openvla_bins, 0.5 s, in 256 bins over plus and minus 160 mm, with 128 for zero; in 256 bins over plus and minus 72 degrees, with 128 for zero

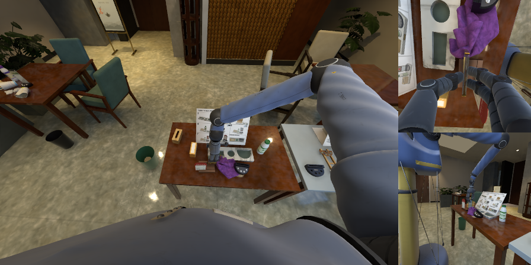R 96 165 927, 0 63 78, 1 78 -63, 3, tips 0 -12 176, 15 13 178, -15 13 177. Base. Camera 1741, 0 -60 -80

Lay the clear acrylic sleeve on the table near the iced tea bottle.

130 122 103 128 125 125 0 128 128 128 128 128 128 128 128 128 128 128 128
